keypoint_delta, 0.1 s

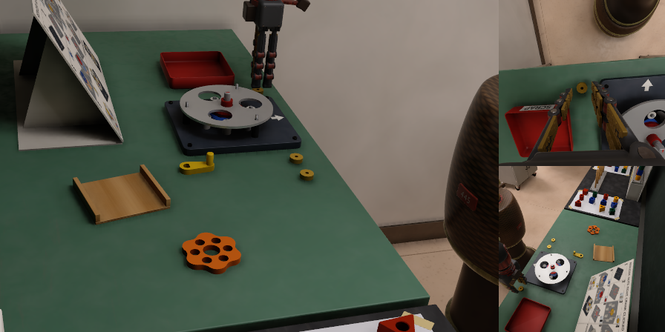R 78 644 1492, -1 100 0, 25 0 -97, 40. Camera 693, 4 51 86, 100 -9 0

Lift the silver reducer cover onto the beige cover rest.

R499458499501501500501501500
